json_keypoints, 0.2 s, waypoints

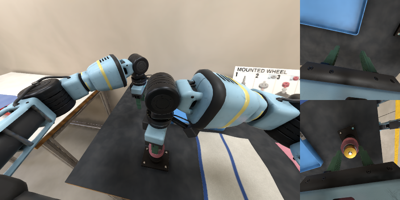R 381 23 985, 0 0 -100, -99 12 0, 48. L 599 138 967, 0 -1 -100, -100 2 0, 59. Base. Camera 201 16 1317, 77 14 -63, 18 -98 0
{"right": {"points": [381.1, 23.6, 1104.8, 414.4, 19.1, 984.7, 347.0, 27.3, 984.9]}, "left": {"points": [598.4, 138.9, 1087.0, 559.2, 138.7, 967.0, 638.1, 136.8, 967.1]}, "base": [0.0, 0.0, 0.000]}

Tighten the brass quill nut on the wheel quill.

{"right": {"points": [381.1, 23.5, 1104.7, 395.6, 21.3, 984.7, 365.9, 25.0, 984.8]}, "left": {"points": [598.4, 138.9, 1087.1, 559.1, 138.7, 967.1, 638.0, 136.8, 967.2]}, "base": [0.1, -0.1, 0.000]}
